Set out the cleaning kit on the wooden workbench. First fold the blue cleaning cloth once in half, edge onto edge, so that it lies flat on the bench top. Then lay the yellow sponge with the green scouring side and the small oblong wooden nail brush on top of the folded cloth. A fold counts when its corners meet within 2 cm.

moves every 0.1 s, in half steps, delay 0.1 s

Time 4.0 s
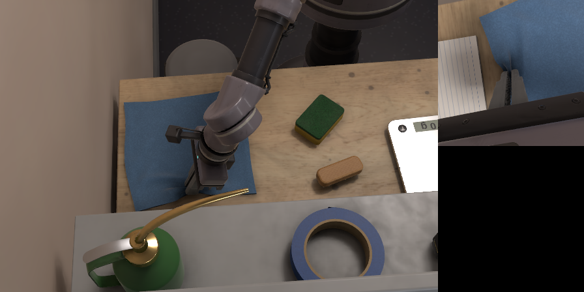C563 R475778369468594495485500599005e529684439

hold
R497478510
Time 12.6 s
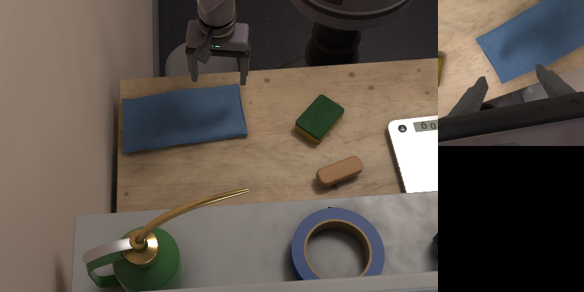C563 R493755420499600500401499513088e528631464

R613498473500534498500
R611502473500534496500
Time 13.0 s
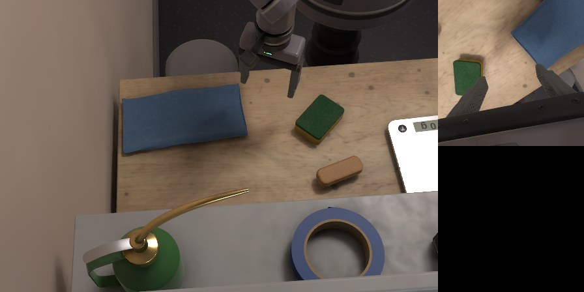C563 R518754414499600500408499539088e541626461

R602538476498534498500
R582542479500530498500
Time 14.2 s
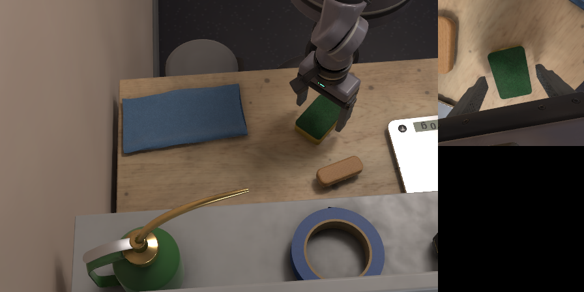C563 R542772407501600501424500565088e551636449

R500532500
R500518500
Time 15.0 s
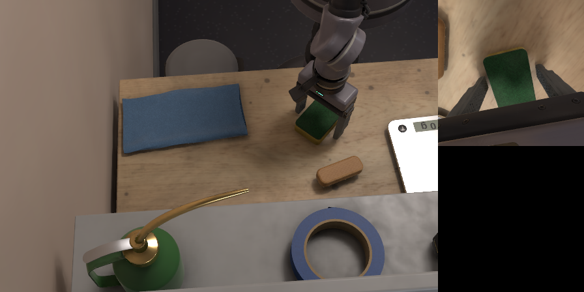C563 R542778407500600500424500565080e551641445

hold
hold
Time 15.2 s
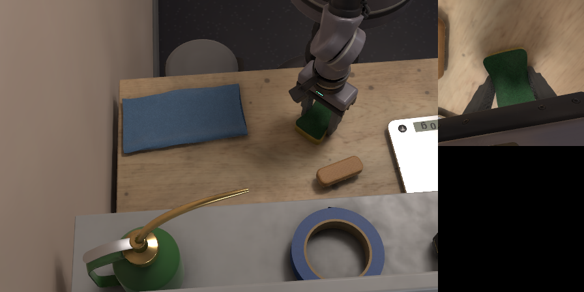C563 R542778407500600500424500565055e551641445

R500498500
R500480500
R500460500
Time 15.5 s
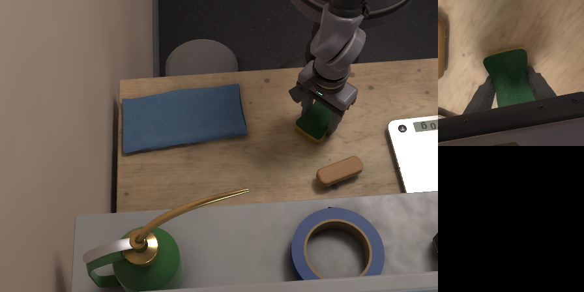C563 R542778407500600500424500565055e551640446

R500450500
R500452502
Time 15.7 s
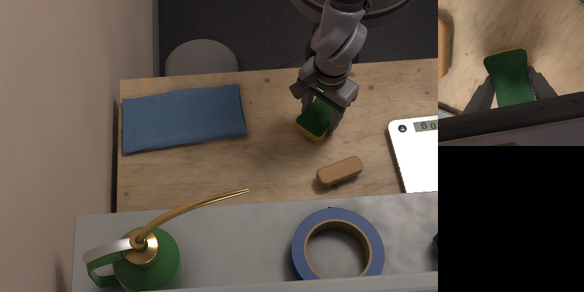C563 R542774407500600500424500565060e552637448

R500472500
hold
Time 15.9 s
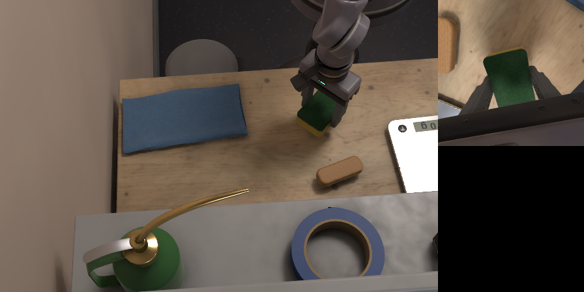C563 R542768407500600499424500565063e552633451

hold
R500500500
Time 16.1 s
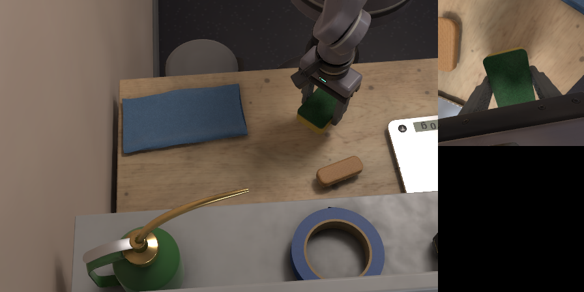C563 R542767407500600500424500565064e552633451

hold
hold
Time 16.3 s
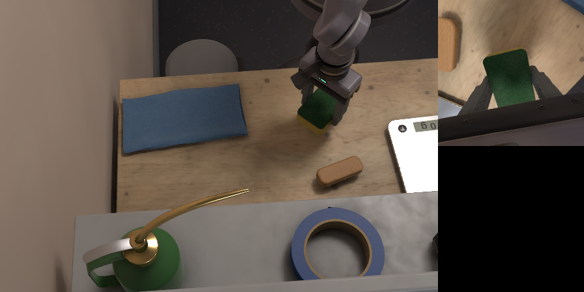C563 R542767407500600500424500565065e552633451

R470480504500510500500
R439462507500520500500
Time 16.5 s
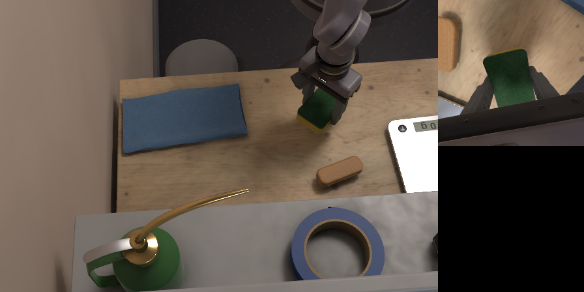C563 R542767407500600500424500565055e552633451

R415460511500526500500
R401468512500530500500
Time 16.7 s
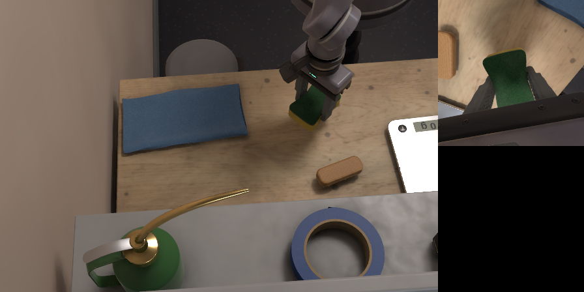C563 R536763408500600500430500571055e549630454

R395480511502532500500
R391490513502532500500
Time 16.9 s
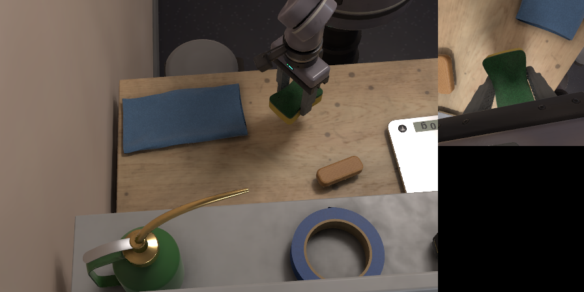C563 R525759409500600499438501578055e543629457

R389496513500530502500
R389502513500530502500
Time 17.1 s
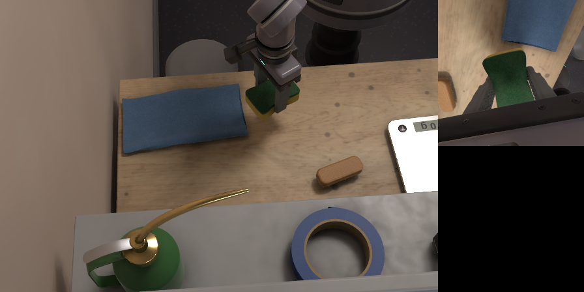C563 R513758410501600500448501586055e537631458

R390510515502534502500
R397522512502534502500
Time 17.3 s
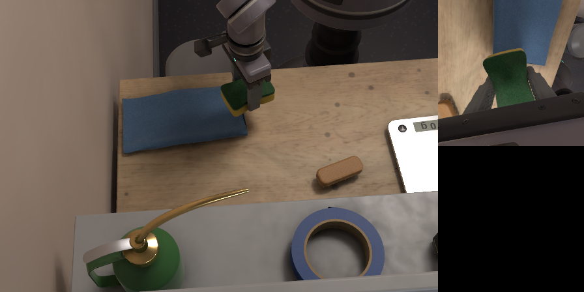C563 R500757412501600500458501591055e530633460

R427548508500532502500
R461568505500528504500
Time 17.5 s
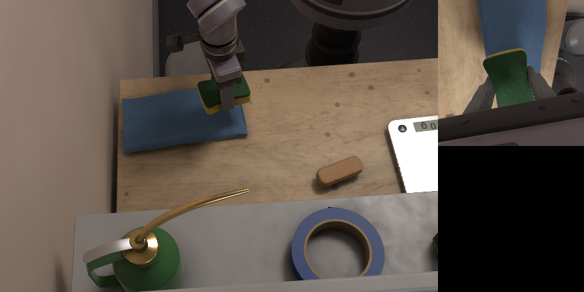C563 R489760413501600500471500596055e524638460

R484560501500518504500
R496544500
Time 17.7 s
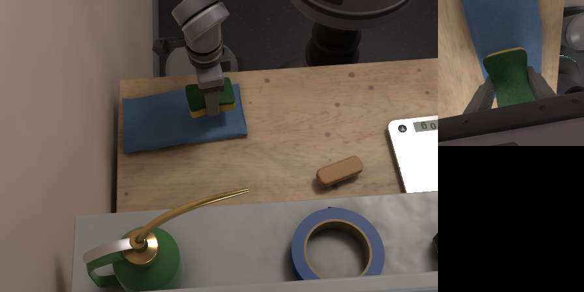C563 R484767414501600501482500598055e520644458

R500532502498502502500
R500526500
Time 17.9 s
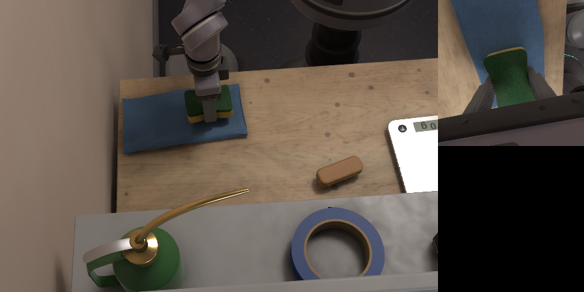C563 R484772414501600501485500599055e519647457

R500516500
hold
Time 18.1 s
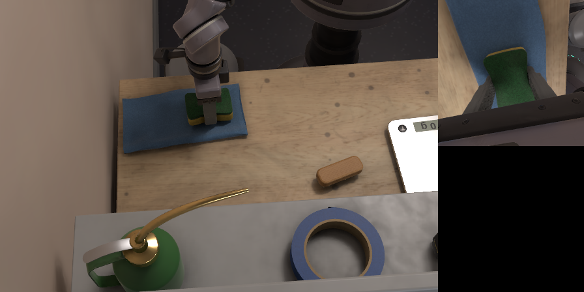C563 R484775414500600500485500599055e518649456

R502500500
hold
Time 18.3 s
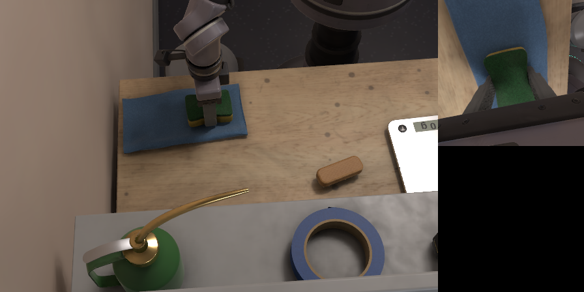C563 R484775414500600500485500599055e518649456

hold
R500500500500500500527
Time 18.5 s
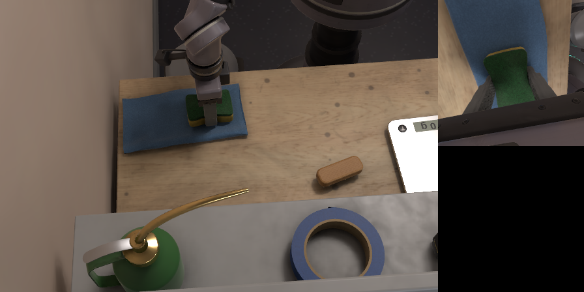C563 R484775414500600500485500599055e518649456

hold
hold
hold
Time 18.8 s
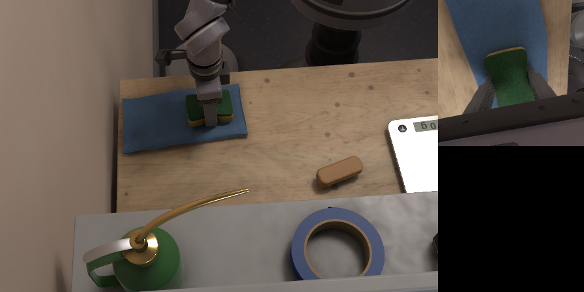C563 R484775414500600500485500599055e518649456

hold
hold
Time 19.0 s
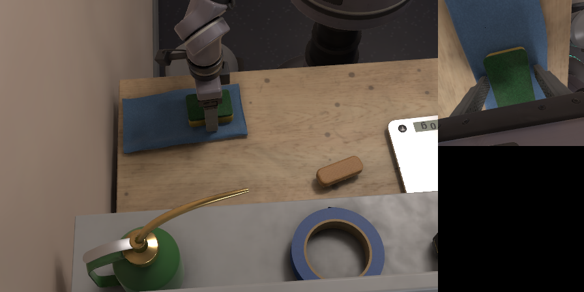C563 R484775414500600500485500599082e518649456

R500494500
R500466500
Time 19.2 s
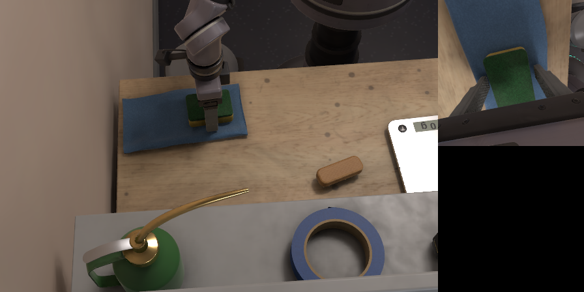C563 R484775414500600500485500599082e518649456

R502432498
R513414493502496500500
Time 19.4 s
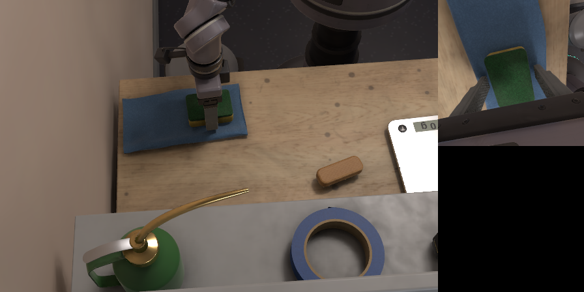C563 R484772413500600499485501599082e519647457

R527412484502492498480
R561440465502492498500
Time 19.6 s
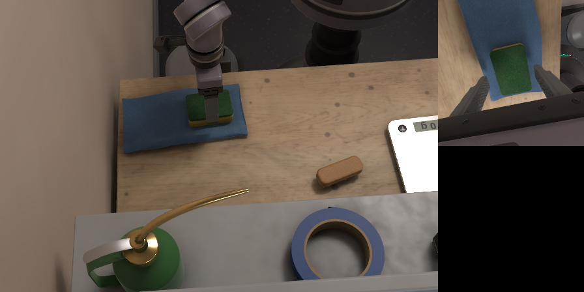C563 R485763413499600499484500599082e522641459

R591474447502490500500
R605492440500490500500
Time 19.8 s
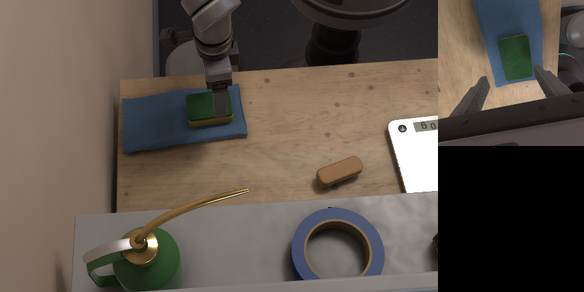C563 R491755409500600500481500598076e527636460

R607498439500492498500
R605500438500492498500
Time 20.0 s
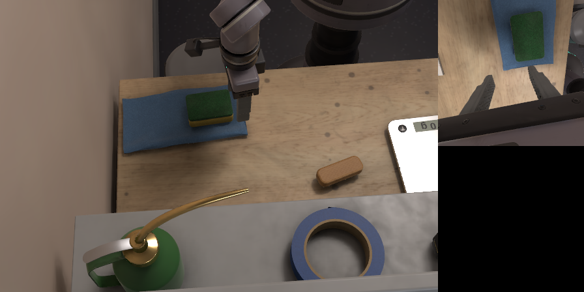C563 R502754403499600500477500597062e533635456

R607502439500490498500
R609504439500490498500
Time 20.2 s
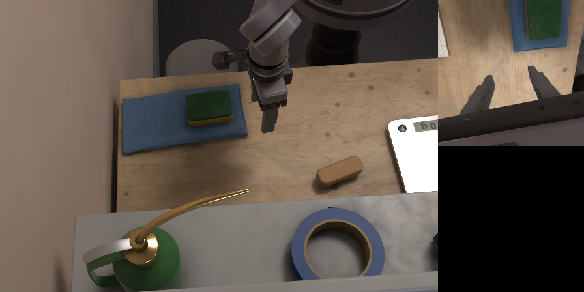C563 R514754396499600500474499597062e540636453

R607508439498492498500
R603520440498492498500
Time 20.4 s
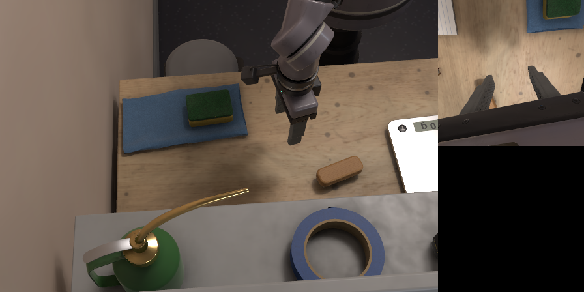C563 R526754390499600501470499596062e546637449

R597536444498490498500
R580544454498492498500
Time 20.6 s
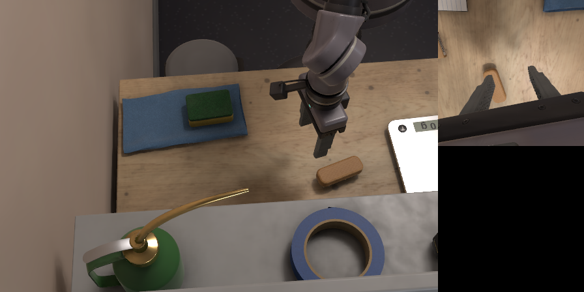C563 R538756383499600501468499595062e552641445

R559544467498494498500
R532528483498496498500
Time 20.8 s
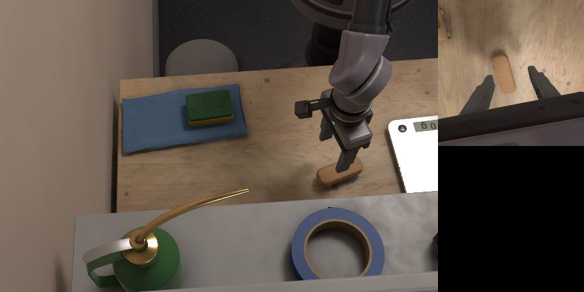C563 R547761378499600501465499594062e556646441

R510510495
hold
